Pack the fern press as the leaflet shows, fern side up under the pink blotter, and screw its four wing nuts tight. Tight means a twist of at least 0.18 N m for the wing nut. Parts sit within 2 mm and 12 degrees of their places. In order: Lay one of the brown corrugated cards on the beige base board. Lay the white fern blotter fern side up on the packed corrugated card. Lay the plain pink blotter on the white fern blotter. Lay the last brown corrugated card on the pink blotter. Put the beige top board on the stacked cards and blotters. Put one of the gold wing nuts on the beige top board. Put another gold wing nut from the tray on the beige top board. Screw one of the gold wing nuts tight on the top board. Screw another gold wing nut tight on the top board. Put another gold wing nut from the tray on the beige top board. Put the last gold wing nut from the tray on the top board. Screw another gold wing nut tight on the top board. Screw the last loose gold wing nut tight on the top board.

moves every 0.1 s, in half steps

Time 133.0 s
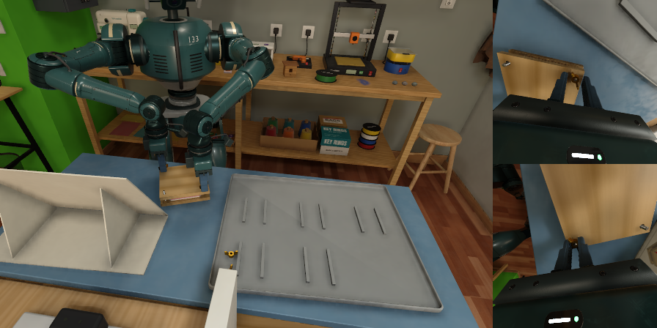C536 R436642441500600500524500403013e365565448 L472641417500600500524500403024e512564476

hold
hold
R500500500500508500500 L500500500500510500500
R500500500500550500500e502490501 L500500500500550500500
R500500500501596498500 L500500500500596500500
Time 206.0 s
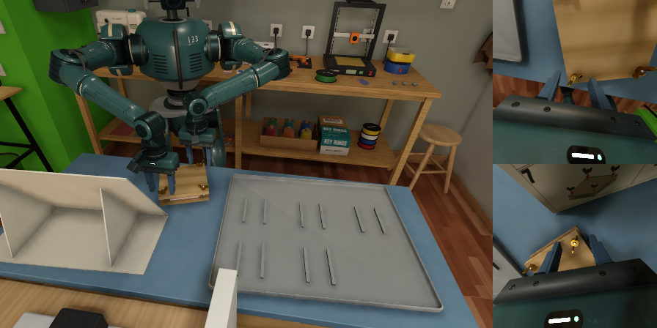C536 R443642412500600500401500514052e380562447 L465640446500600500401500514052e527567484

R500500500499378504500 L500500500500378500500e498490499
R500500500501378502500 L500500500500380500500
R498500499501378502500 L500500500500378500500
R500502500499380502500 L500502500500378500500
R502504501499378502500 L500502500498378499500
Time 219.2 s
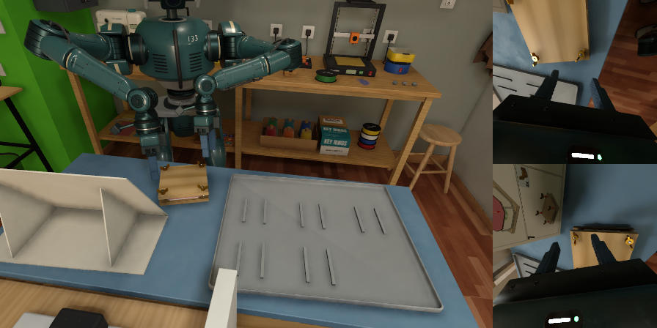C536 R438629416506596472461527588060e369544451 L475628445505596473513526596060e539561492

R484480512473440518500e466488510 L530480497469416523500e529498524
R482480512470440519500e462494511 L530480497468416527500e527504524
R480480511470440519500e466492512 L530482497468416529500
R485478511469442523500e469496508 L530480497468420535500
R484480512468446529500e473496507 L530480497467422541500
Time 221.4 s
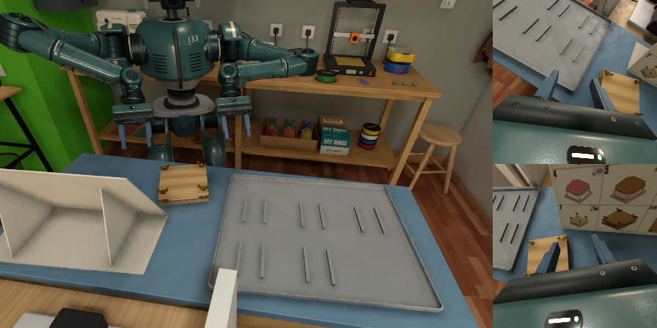C536 R425613425518567428403500476060e347543459 L498613444518567428403500476060e557573512

done
